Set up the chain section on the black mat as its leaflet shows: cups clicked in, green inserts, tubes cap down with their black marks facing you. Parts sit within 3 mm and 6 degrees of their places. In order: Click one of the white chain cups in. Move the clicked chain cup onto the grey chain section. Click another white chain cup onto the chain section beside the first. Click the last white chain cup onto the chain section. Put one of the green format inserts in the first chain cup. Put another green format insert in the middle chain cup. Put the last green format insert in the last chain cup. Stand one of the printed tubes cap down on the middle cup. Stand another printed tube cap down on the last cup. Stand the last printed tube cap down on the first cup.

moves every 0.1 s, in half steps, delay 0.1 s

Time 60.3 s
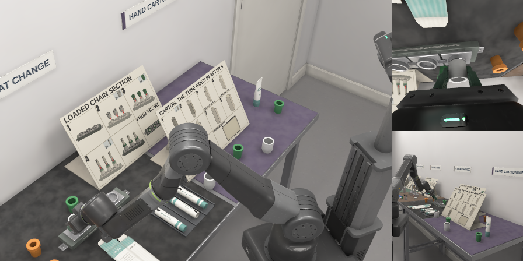C542 R410810482452580537439500420043e503699456

R502508502
R502508502
R502510502
R502512502
R502514504
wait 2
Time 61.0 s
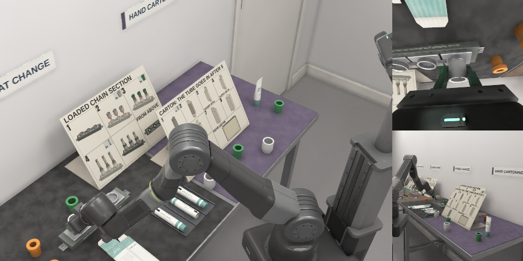C542 R410810482452580537440500420043e503700456

R502510502
R504506502
R506502500
R506500500
R506498500
R506496500
hold
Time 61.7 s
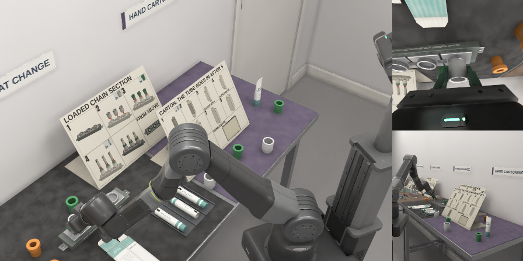C542 R410810482452580537440500420043e503699457

R506494500
hold
hold
R506496500500500500523
hold
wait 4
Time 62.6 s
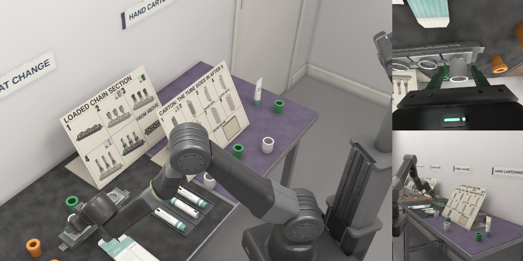C542 R411810482452580536440500420066e503699457

hold
R508484495
R515468493
R525450488
R531440488500500498500
R546446494496502496500
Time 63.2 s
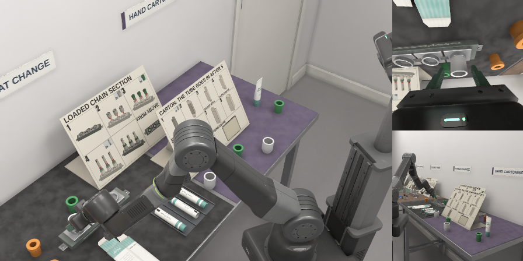C542 R413804481452580536440500420066e507694456

R561456505493502492504
R576468522493504490500
R587478535491504489507
R592486543489504485500
R594488547489506485500
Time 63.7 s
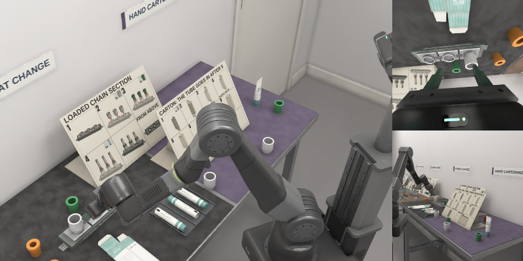C542 R430794484458585533438500422073e522682457

R594490547489506485500
R596490547487506485505
R596492547487506485500
R596492547489504485500
R596494549489504485500
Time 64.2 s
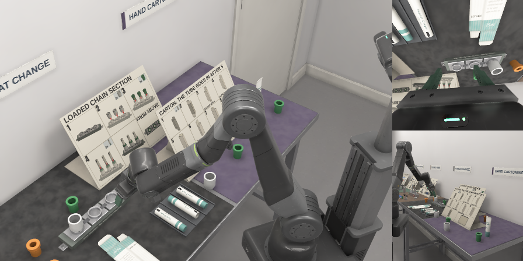C542 R455791497471593524434499425078e536674464

R596498553489504487500
R594504553491506487500
R590506551491506487500
R590508549491504489500
R590508549491504489500
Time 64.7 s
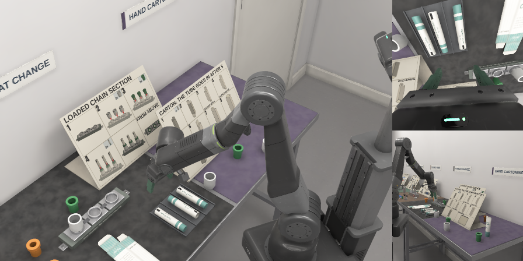C542 R478791509482597516431500427078e548669470

R592510547491504489500
R592510547489504489500
R592510547491506489500
R588508549491506489500
R582512546491504491500
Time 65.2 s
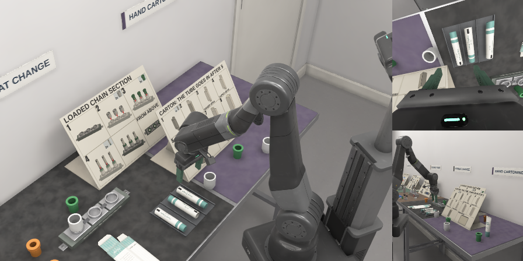C542 R505794523493600506428499430078e555668477

R572516543493502490500
R553526532495502492500
R536534525
R521532514
R509520507
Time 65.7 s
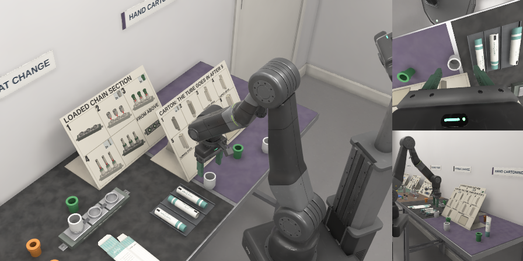C542 R521800534499600500427499432078e554669486

R502508502
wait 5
R500500498
hold
hold
hold
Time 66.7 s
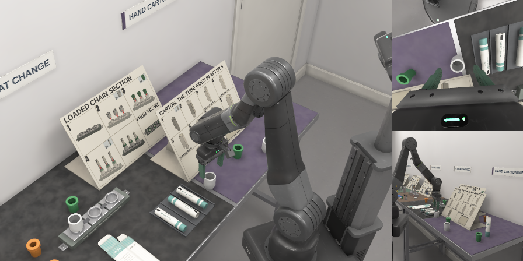C542 R522803535500600500427500432078e553670488

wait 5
R500508498
R500520500
R500534502
R500544502
R500548502
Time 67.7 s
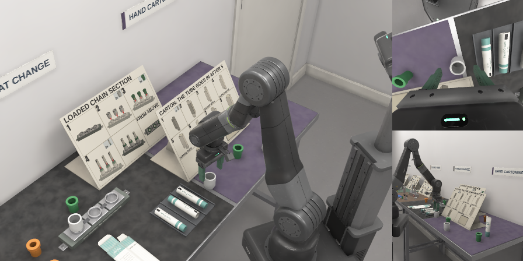C542 R522807535500600500427500432078e550672490

R500544500
R502532500
R502518500
R502508500500500500500
hold
